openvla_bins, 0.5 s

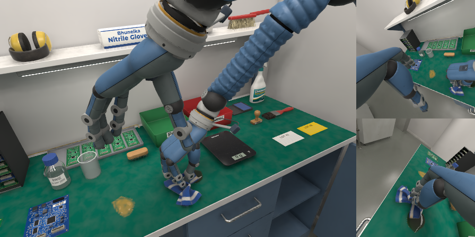R 18 225 747, 7 87 48, -92 25 -31, 0, tips 28 63 198, 42 83 201, 8 78 198, -22 81 194. L -67 38 448, 7 87 48, 94 11 -33, 154, tips 26 17 196, 37 -167 198, 7 -168 200, -22 -169 194. Camera 602, -7 -87 -49

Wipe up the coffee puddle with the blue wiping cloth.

128 128 128 128 128 128 0 128 128 128 128 128 128 128 128 128 128 128 128 128 128 128 128 128 128 255 128 128 128 128 128 128 128 128 128 128 128 128
